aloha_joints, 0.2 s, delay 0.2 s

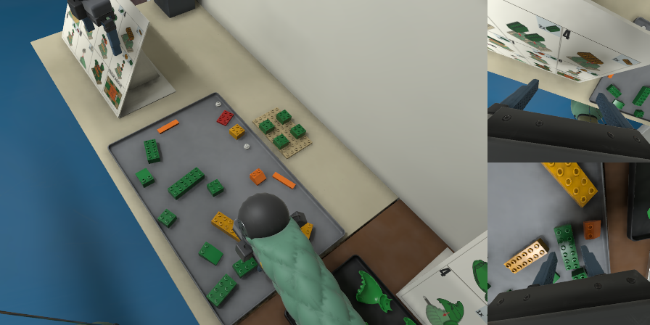R joints 66 49 -84 124 -110 89 -97, 597 -157 826, 0 0 -100, -16 -99 0, 46. L joints 67 73 -64 114 85 -96 39, 671 465 996, 0 0 -100, 0 -100 0, 110. Torso joints 665. Camera 383 -283 1594, 41 35 -84, 71 -70 5
[1.170, 1.269, -1.109, 1.985, 1.491, -1.684, 0.684, 1.00, 1.149, 0.861, -1.460, 2.167, -1.925, 1.547, -1.686, 0.42, 0.665]

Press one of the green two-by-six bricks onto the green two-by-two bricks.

[1.170, 1.268, -1.109, 1.985, 1.491, -1.684, 0.684, 1.00, 1.133, 0.855, -1.470, 2.153, -1.945, 1.533, -1.687, 0.42, 0.665]
